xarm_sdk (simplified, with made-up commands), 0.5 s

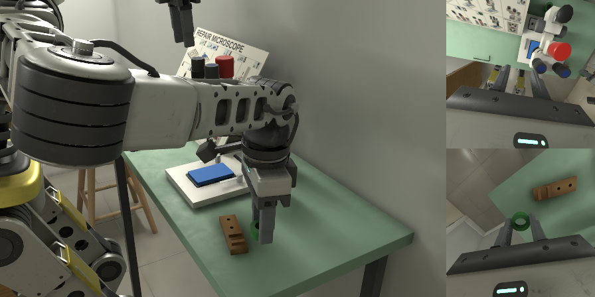R 341 -392 86, 0 0 -100, 25 97 0, 35. L 348 -24 312, 9 0 -100, 6 -100 0, 42. Base. Camera 78 -847 484, 36 82 -44, 92 -40 -1
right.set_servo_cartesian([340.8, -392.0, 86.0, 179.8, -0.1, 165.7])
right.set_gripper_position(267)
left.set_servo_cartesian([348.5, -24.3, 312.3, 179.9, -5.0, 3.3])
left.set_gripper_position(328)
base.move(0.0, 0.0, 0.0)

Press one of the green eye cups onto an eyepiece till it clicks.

right.set_servo_cartesian([342.6, -362.5, 167.0, 180.1, -0.2, 168.8])
right.set_gripper_position(187)
left.set_servo_cartesian([326.1, 31.9, 317.9, 179.6, -13.0, -4.8])
base.move(-0.2, 0.0, 0.0)
